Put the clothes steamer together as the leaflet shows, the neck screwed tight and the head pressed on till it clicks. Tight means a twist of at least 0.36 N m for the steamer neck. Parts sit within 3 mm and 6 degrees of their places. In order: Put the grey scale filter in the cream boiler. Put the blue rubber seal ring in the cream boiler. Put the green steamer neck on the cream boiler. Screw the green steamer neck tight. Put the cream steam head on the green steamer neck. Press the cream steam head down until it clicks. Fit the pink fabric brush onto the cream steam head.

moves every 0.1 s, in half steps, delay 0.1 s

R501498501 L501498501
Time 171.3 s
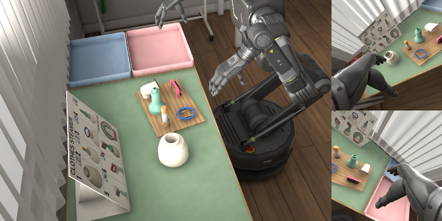C543 R484718620498600502402498481096t515488623i521606624m504606625r487607622l472604602e485692701 L533728522498600501597502524096t515512623i521394624m504394625r487393622l472396602e601741527

B501502501
B503509505
L501498501 B505518511
B507527517
B509534521
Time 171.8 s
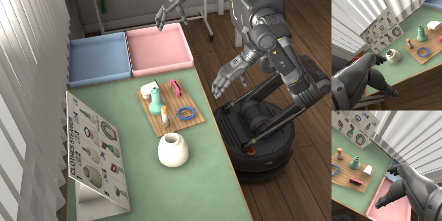C543 R485718613498600502402498479096t515488623i521606624m504606625r487607622l472604602e484691695 L536727516498600501597502526096t515512623i521394624m504394625r487393622l472396602e603741523

B512542525
L500498500 B513548529
R500498503 B514553532
B515556534
B516559536
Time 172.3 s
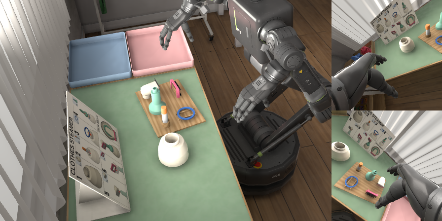C543 R489718581498600502405498470096t515488623i521606624m504606625r487607622l472604602e482691661 L549728489498600501594502535096t515512623i521394624m504394625r487393622l472396602e616741502

B515559536
B515559535
B515556534
B514553533
B513549530
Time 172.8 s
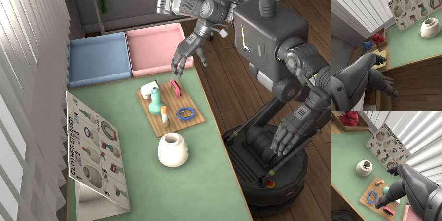C543 R503718532497600502410498456096t515488623i521606624m504606625r487607622l472604602e483691615 L575728450498600501588502548096t515512623i521394624m504394625r487393622l472396602e637741474

B512543526
B510536522
B508528517
B505519511
B503510506
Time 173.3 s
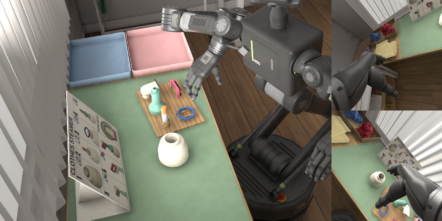C543 R514718505497600502414498449096t515488623i521606624m504606625r487607622l472604602e487692584 L593728429498600500584502555096t515512623i521394624m504394625r487393622l472396602e654741457

hold
hold
hold
hold
hold
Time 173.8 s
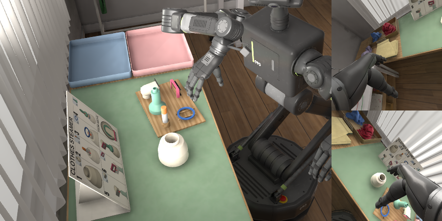C543 R514718504497600501414498448096t515488623i521606624m504606625r487607622l472604602e488692580 L593727429498600500583502555096t515512623i521394624m504394625r487393622l472396602e656741456

hold
hold
hold
hold
hold
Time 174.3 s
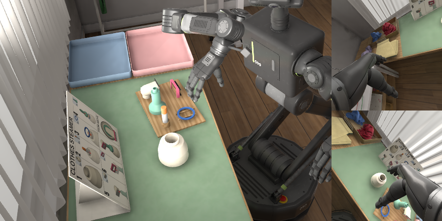C543 R514718504497600501414498448096t515488623i521606624m504606625r487607622l472604602e488692580 L594728428498600500583502555096t515512623i521394624m504394625r487393622l472396602e656741456

hold
R503500503499500499500
R506502503497500494500
R511506500497500489500e498498504
R518510499496500482500e497500506
R527512499495500474500e494500511
R535514499492500466500e493506510
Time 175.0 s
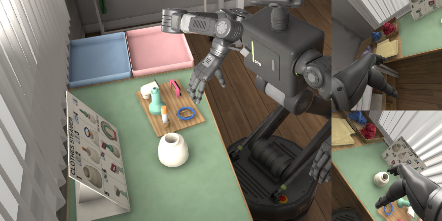C543 R517720503504600500414504448096t515488623i521606624m504606625r487607622l472604602e487692581 L594728428498600500583502555096t515512623i521394624m504394625r487393622l472396602e656741456

R542512501491502459500e491502517
R551510501493504452500e488506520
R558504503493508443500e490508518
R564496503493512435500e485508522
R568486504495516428500e482512528
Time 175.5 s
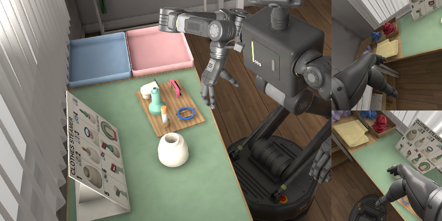C543 R529723503541591493420533450096t515488623i521606624m504606625r487607622l472604602e484693585 L594728428498600500583502555096t515512623i521394624m504394625r487393622l472396602e656741456

R566474506496522421500e484514526
R565458504501526414500e484514529
R558440503502530407500e485510534
R545424501507536403500e484514538
R526412495512540397500e483514541
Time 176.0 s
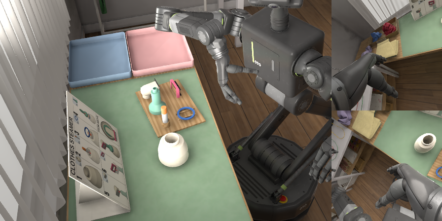C543 R547714502588542478452580463096t515488623i521606624m504606625r487607622l472604602e480696593 L594727428498600500583502555096t515512623i521394624m504394625r487393622l472396602e656741456

R503400489517544390500e485514542
R476398484523546385500e486516541
R447400482525548382500e486520544
R418410478531550379500e486522546
R390426478533550378500e488522548
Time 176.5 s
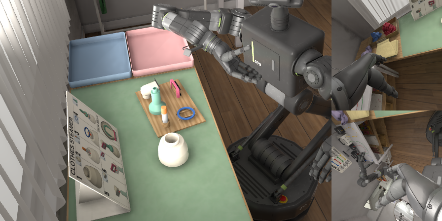C543 R545688498574464443532593482096t515488623i521606624m504606625r487607622l472604602e477699604 L594728428498600500583502555096t515512623i521394624m504394625r487393622l472396602e656741456

R368446480536550375500e490522545
R349474484537552374500e492522546
R342504493537550376500
R339536505537550376500
R345562518535550381500e498518544
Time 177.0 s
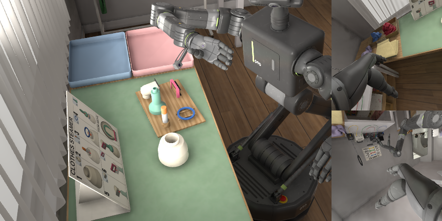C543 R510678492485455412593524472096t515488623i521606624m504606625r487607622l472604602e474704616 L594728428498600500583502555096t515512623i521394624m504394625r487393622l472396602e656741456

R355586530535552383500e499518542
R374606545535550389500e500518541
R394616557535550395500e502516540
R419622566533550402500e503510538
R440620574533550407500e505506534
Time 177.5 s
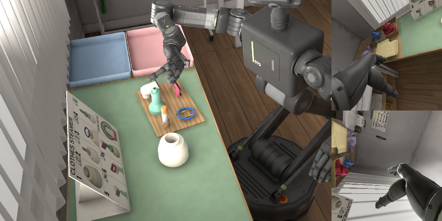C543 R475702501436528428557456431096t515488623i521606624m504606625r487607622l472604602e474709628 L594728428498600500583502555096t515512623i521394624m504394625r487393622l472396602e656741456

R460616580532548414500
R478608582532544423500
R494600583530542430500
R505584578528538440500
R511572572527534447500
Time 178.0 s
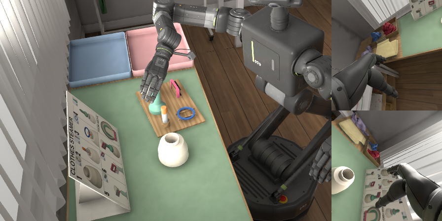C543 R466733521458585469489461409096t515488623i521606624m504606625r487607622l472604602e475711636 L594728428498600500583502555096t515512623i521394624m504394625r487393622l472396602e656741456

R515560565525528454500
R518548557521524461500
R519536549518520469500
R515524539515516478500
R511516526510510485500
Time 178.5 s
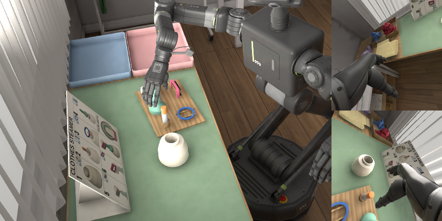C543 R470748537490599494457490410096t515488623i521606624m504606625r487607622l472604602e476713641 L594728428498600500583502555096t515512623i521394624m504394625r487393622l472396602e656741456

R505508514506506492500
hold
R500498503
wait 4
R500498503
hold
R501496504
hold
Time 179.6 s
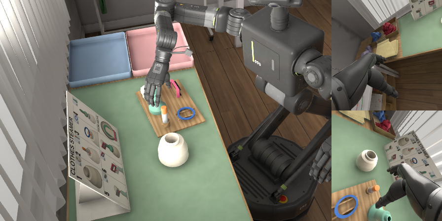C543 R472751540497600500452498413096t515488623i521606624m504606625r487607622l472604602e477713642 L594728428498600500583502555096t515512623i521394624m504394625r487393622l472396602e656741456

R500498503
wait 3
R500498503i501500500r500489501l500498501
Ri502500500m501500500r500458494l502476507
Ri502500500m502500500r502437467l506446496
Rm502500500r503449448l507439468
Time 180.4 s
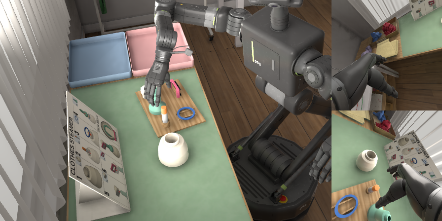C543 R472751540497600500452498413096t515488623i522606624m504606625r487599622l472602603e477713642 L594728428498600500583502555096t515512623i521394624m504394625r487393622l472396602e656741456

Rl505461455
Rl501489465
Rl500501484
Rr500501495l500501494
Lt500501499i500498499
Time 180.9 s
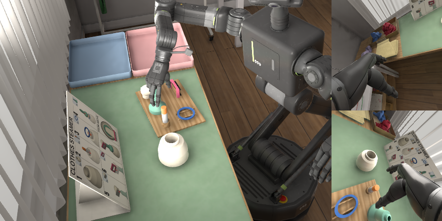C543 R472750540496600500452498413096t515488623i523606624m506606625r490539571l478539563e477713642 L594728428498600500583502555096t515512623i521394624m504394625r487393622l472396602e656741456

Lt500508497i500491496m500495498r500498499
Lt499515492i500484491m500490494r500492495l499495497
Lt501520487i500479485m500481487r500485490l499489492
Lt499516487i500483488m500481486r500483488l498482484
Li500490490m500487490l499487487
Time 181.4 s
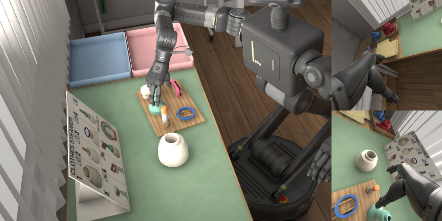C543 R472750540496600500452498413096t515488623i523606624m506606625r490540566l478539560e477713642 L594728428498600500583502555096t515526616i521381618m504383619r487385617l471391599e656741456

Lt500505495i500495494m500494494r500492494
Lt501502498m500498498r500494495l499496495
Ri501498501 Lt501501499l500498497
R500500503t500506501i501491501m500494500 L494500506503500503500l500499499
R500502503t500511501i500486501m500488500 L486504511506498506500l500499500
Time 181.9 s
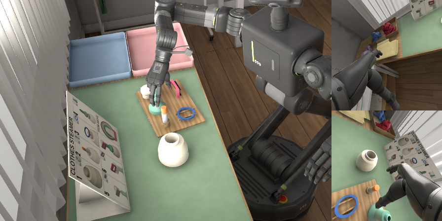C543 R472750540496600500452498413096t515488623i523605624m506606625r490540566l478539560e477713642 L594728428498600500583502555096t515536607i521370607m504370608r487370605l470376584e656741456

R500506503t500511501i500488500m500488500 L476508515508496509500l500499499e507502504
R499508501t500512500i500490500m500488500 L470510518510496510500l500499499e511500506
R498512504t500513500i500489500m500488500 L466512522512496510500
R498512504t500512500i500488500m500488500 L461512526514496512500
R500516503t500513500i500490500m500488500 L455516529512496513500
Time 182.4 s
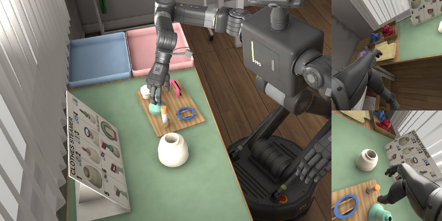C543 R472752540496600500452498413068t515505624i524586626m506589625r490540566l478539560e477714642 L587730432491599508582503558096t515536607i521370607m504370608r487369604l470376584e658742457

R500518503t500506500i500498500m500498500r500500499l500500499 L453522529512496513500
R500518503t501519497i499492499m500492498r500500497l501500498 L450526531514496514500
R499518501t500501500i500499500m500497500r499500500l501500500 L447526534514494514500
R499520501t500507499i500494499m500494499r499500500l501500500 L443526535514494514500
R499520501t499494501i501502500m500500501r500500501l500500501 L438528537517494515500
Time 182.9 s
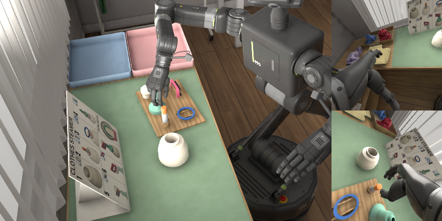C543 R472756541496600500451498413039t516523623i523575625m506577624r490540565l479539559e477717643 L576735438480596518579505561096t515536607i521370607m504370608r487369604l469375583e657746457

R498520504i500502500 L435530537518494516500e487522501
R498520504 L435530539517494517500e489524503
R500520503 L434530541517496517500e490518501
R500520503e500504500 L432530545517496517500
R500518503e500502500 L430530545517494517500
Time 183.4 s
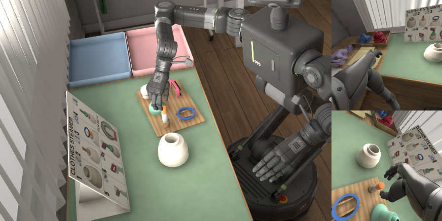C543 R471762541497600500452498413043t515518624i524576625m506576625r490540566l479539560e477719643 L559743448467590529575506566096t515536607i521370607m504370608r487369604l469375583e655749457

R500516503e501502504 L428532544517492517500
R501516501 L428532544517494517500e476518495
R501516501 L428534546517494517500e465534498
R501516501 L431536546517494517500e456550503
R499510501 L432534545517494517500e450562512
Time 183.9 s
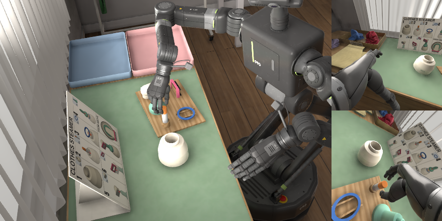C543 R471767541497600500451498413043t515518624i524576625m506576625r490540566l479539560e477720643 L540751459453578540571506570096t515536606i521370607m504370608r487369604l469375583e649753456

R500510503 L432536542518494516500
R501506501 L432536542517494517500
R501504501 L434536544515494516500
L437536544515494516500
L442534541515494516500
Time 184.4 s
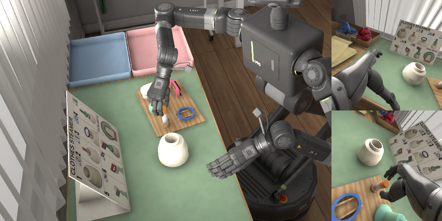C543 R471770541497600500452498413043t515518624i524576625m506576625r490540566l479539560e477721643 L520761471440563549566505575096t515536606i521370607m504370608r487369604l469375583e635770461

L448534538515494513500
L451532536515494513500
L451530536514494514500
L455530534514494514500
L460526533512496513500
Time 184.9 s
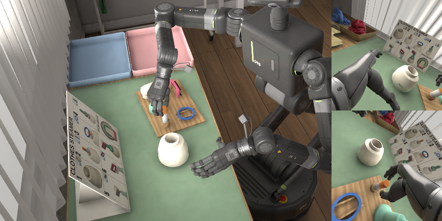C543 R471770541497600500452498413043t515518624i524576625m506576625r490540566l479539560e477721643 L505769481430547553562503578096t515536606i521370607m504370608r487369604l469375583e624785473

L464524529512496510500
L468522525512496510500
L473518521511494512500
L478516518510496510500
L487510512507498507500
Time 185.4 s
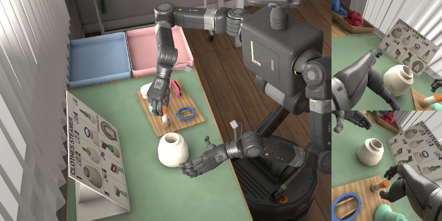C543 R471770541497600500452498413043t515518624i524576625m506576625r490540566l479539560e477721643 L496774487424534555559501581096t515536606i521370607m504370608r487369604l469375583e618794485

hold
L501500501
hold
hold
hold
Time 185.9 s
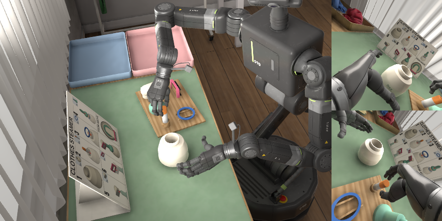C543 R471770541497600500452498413043t515518624i524576625m506576625r490540566l479539560e477721643 L494776489422530555558500581096t515536606i521370607m504370608r487369604l469375583e617795488

hold
R503498500 L501496499
R504496499
hold
L503496500
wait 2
